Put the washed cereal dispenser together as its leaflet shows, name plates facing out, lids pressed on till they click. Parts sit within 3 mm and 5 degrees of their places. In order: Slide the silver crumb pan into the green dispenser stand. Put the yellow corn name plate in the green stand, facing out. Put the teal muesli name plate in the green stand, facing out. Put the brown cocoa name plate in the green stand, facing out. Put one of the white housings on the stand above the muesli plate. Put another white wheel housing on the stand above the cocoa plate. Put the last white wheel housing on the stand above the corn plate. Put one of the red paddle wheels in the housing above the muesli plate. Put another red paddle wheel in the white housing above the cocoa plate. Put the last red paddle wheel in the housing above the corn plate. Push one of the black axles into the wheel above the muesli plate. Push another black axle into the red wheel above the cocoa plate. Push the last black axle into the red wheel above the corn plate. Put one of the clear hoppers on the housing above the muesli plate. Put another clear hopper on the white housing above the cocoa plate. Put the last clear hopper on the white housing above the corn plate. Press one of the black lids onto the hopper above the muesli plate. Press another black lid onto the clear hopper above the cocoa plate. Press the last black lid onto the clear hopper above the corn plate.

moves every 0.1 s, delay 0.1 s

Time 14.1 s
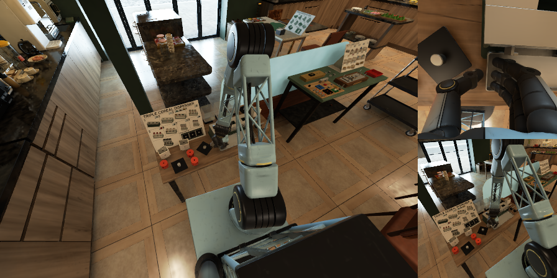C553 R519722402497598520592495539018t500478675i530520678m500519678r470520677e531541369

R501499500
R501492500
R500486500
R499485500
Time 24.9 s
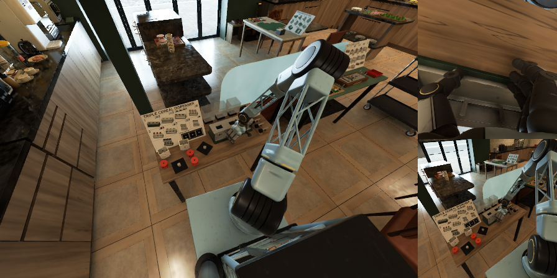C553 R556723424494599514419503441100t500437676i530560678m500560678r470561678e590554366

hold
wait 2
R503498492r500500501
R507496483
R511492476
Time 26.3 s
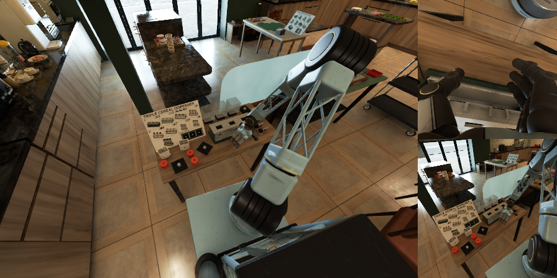C553 R563715409494599514419503441100t500437676i530560678m500560678r470560678e591542355

hold
hold
hold
hold
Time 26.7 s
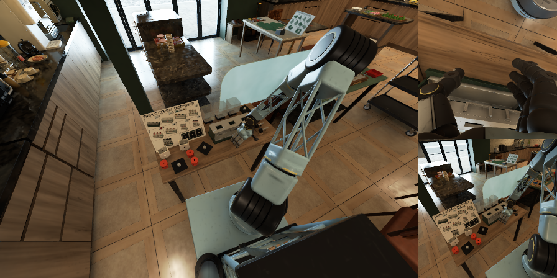C553 R563715409494599514419503441100t500437676i530560678m500560678r470560678e591542355

R500492506500504501500
R500482512500509501500
R500473518500514500500
R499468522500517500500
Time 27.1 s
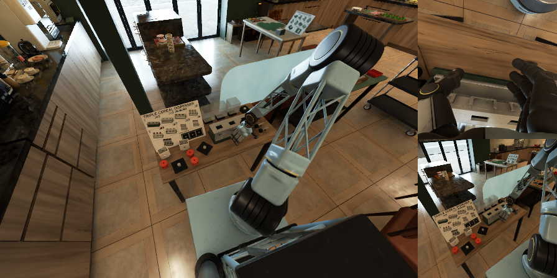C553 R563710412494599514414502449100t500437676i530560678m500560678r470560678e592541353

R498466525500519500500
R500467525500520501500
R499471526500520501500
R499474526500520500500
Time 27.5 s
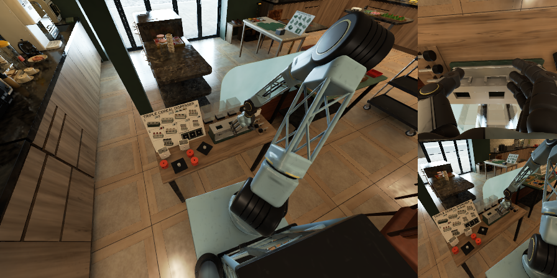C553 R563696422498599516403502475100t500437676i530560678m500560678r470560678e589534348

R499478526500519500500
R499480526501519500500e488496503
R500481526501520500500e488498505
R500482526500520500500e485498506
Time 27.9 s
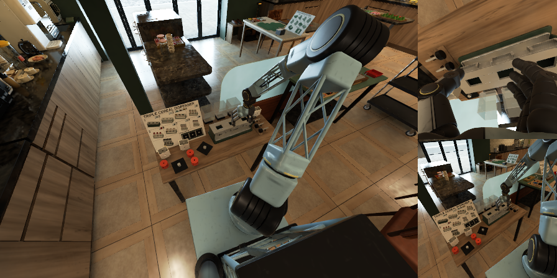C553 R563687433502599516400502504100t500437676i530560678m500560678r470560678e583532348

R499482525500519500500
R499483525500519500500
R499482526501520500500
R499483526501520500500
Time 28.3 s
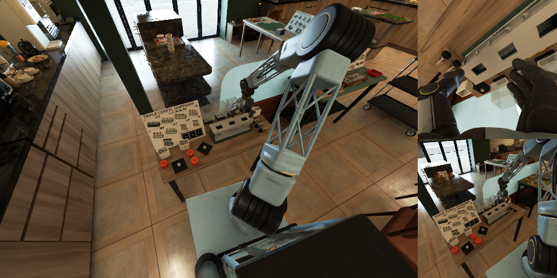C553 R563679444506599515405501532100t500437676i530560678m500560678r470560678e577531351

R499484526501519500500
R500485525500519500500
R500486526500520500500
R499487526501520500500
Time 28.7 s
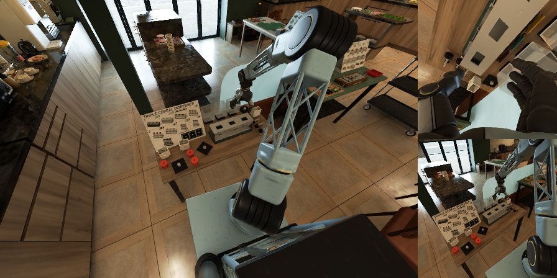C553 R562672455510599513419501558100t500437676i530560678m500560678r470560678e571533355

R499489526501519499500
R500490525501519499500
R499491526500519500500
R500490525501519500500
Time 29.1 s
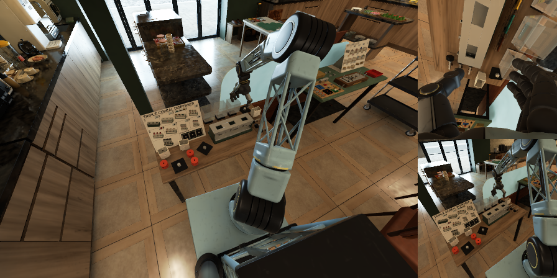C553 R562668466514599510439500579100t500437676i530560678m500560678r470560678e565536361

R499492521501516500500
R500494516501513499500e495510511
R500496511500509499500e497508508
R501497508500505500500
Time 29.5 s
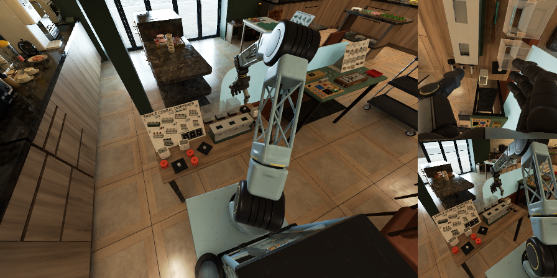C553 R562665474516598507458500591100t500437676i530560678m500560678r470560678e561541367

hold
hold
hold
hold
